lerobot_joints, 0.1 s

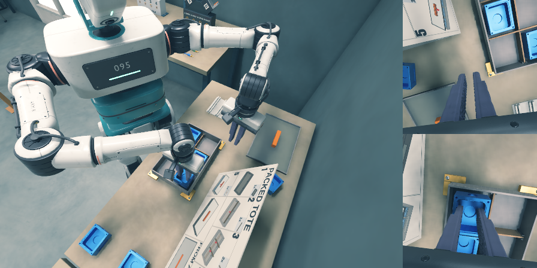R joints 93 1 -99 81 -86 81 -41, 437 60 943, 0 0 -100, -86 -51 0, 25. L joints 99 58 -91 109 97 -95 -16, 431 271 1029, 0 0 -100, -92 -39 0, 13. Torso joints 408. Base. Camera 694 -44 1629, -47 30 -83, 48 87 4
{"right_j1.pos": 92.8, "right_j2.pos": 1.3, "right_j3.pos": -99.1, "right_j4.pos": 80.9, "right_j5.pos": -86.0, "right_j6.pos": 81.3, "right_j7.pos": -41.5, "right_grip.pos": 20, "left_j1.pos": 99.0, "left_j2.pos": 58.0, "left_j3.pos": -90.8, "left_j4.pos": 109.2, "left_j5.pos": 96.8, "left_j6.pos": -94.6, "left_j7.pos": -15.7, "left_grip.pos": 10, "t1.pos": 407.9, "forward.pos": 0.0, "left.pos": 0.0, "turn_left.pos": 0.0}

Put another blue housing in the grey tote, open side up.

{"right_j1.pos": 91.2, "right_j2.pos": 1.0, "right_j3.pos": -100.2, "right_j4.pos": 80.3, "right_j5.pos": -87.3, "right_j6.pos": 79.9, "right_j7.pos": -41.7, "right_grip.pos": 23, "left_j1.pos": 99.0, "left_j2.pos": 58.1, "left_j3.pos": -90.8, "left_j4.pos": 109.2, "left_j5.pos": 96.8, "left_j6.pos": -94.6, "left_j7.pos": -15.6, "left_grip.pos": 10, "t1.pos": 408.0, "forward.pos": 0.0, "left.pos": 0.0, "turn_left.pos": 0.0}
